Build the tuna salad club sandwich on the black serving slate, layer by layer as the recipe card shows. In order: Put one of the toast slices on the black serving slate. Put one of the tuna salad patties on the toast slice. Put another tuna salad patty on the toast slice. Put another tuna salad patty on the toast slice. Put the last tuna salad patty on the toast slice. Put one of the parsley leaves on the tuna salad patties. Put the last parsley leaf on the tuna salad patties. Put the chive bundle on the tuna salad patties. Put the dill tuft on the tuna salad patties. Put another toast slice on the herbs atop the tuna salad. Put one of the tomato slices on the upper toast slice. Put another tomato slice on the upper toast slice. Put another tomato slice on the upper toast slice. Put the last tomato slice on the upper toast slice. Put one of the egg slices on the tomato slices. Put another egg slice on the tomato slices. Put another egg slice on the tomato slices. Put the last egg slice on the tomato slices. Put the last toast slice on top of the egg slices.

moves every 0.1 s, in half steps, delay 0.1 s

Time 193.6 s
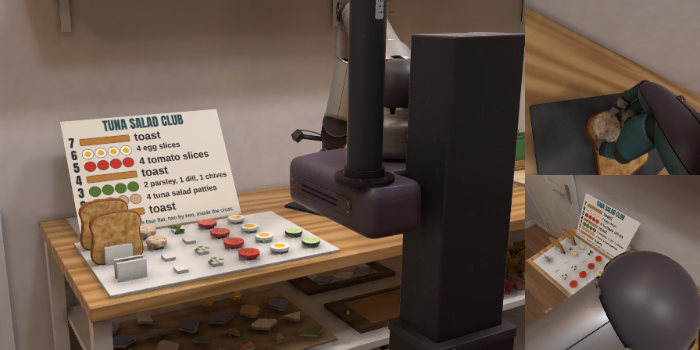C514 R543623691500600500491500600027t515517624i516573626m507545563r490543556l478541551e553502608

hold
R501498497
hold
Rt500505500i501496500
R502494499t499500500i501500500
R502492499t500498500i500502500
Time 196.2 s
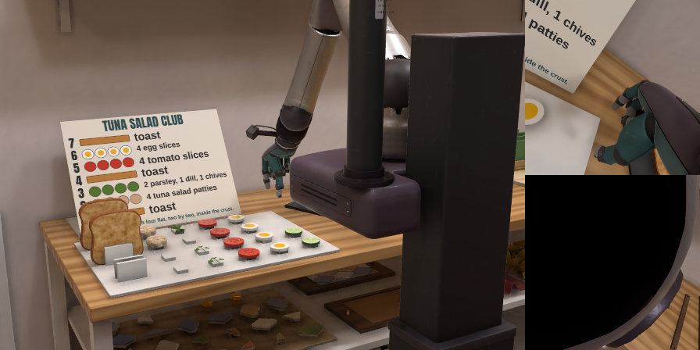C514 R503613656500600500462500593041t515508625i515585626m506543574r490540566l479539560e539483595

R403496409498476501500
R402496408498478501500
R402498408500478500500
R400496409500478500500
R400496409500478500500
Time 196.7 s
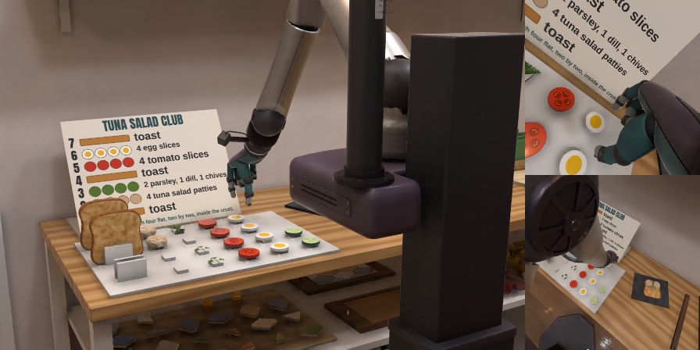C514 R482612638500600500447500585041t515508625i515585626m506543574r490540566l479539560e527481589

R401496406500476500500
R401500406500476500500
R400502409500476500500
R398500410500478500500
R398500410500478500500
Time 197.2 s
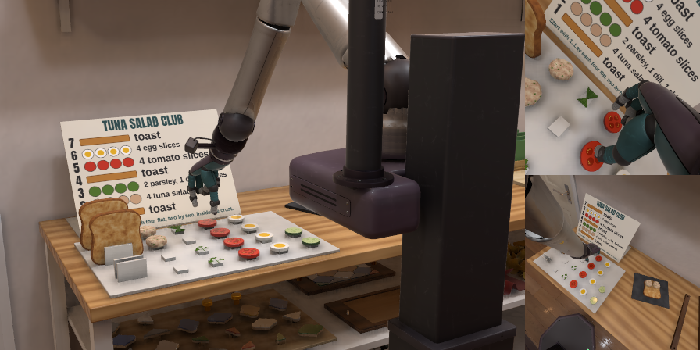C514 R461612619500600500434500575041t515508625i515585626m506543574r490540566l479539560e513481579

R401502410498478501500e440512452
R409508415498478501500
R426516432499482503500
R445522452501488502500
R469520472
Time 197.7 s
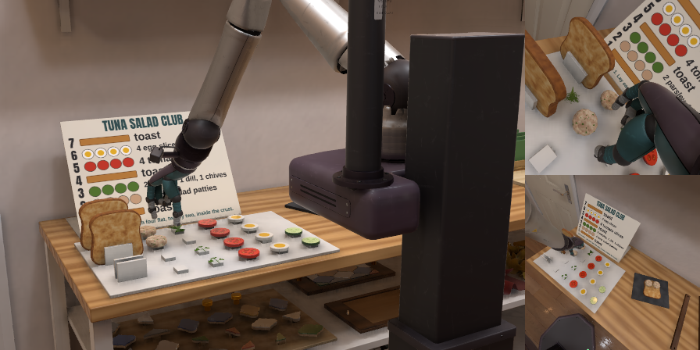C514 R442614602500600500424500565041t515508625i515585626m506543574r490540566l479539560e502484571

hold
R500502496500498500500
hold
hold
hold
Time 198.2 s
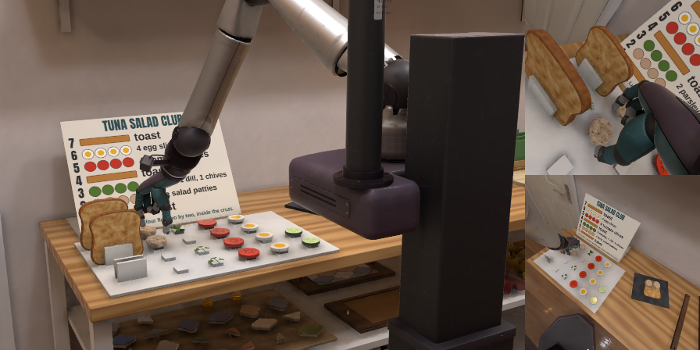C514 R439616600500600500422500563041t515508625i515585626m506543574r490540566l479539560e500486570

hold
hold
R504498500
R505498501
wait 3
R504516500
